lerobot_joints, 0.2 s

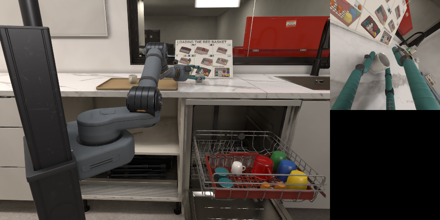R joints 18 -65 52 74 -129 59 -154, 814 292 757, 99 2 -14, 14 0 99, 61. Torso joints 590. Base. Camera -113 -624 958, 55 77 -33, 81 -58 0
{"j1.pos": 18.2, "j2.pos": -65.2, "j3.pos": 52.2, "j4.pos": 74.4, "j5.pos": -129.0, "j6.pos": 58.8, "j7.pos": -153.8, "grip.pos": 48, "t1.pos": 590.1, "forward.pos": 0.0, "left.pos": 0.0, "turn_left.pos": 0.0}

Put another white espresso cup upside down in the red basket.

{"j1.pos": 18.1, "j2.pos": -65.2, "j3.pos": 51.5, "j4.pos": 74.7, "j5.pos": -128.6, "j6.pos": 58.8, "j7.pos": -154.3, "grip.pos": 17, "t1.pos": 590.2, "forward.pos": 0.0, "left.pos": 0.0, "turn_left.pos": 0.0}
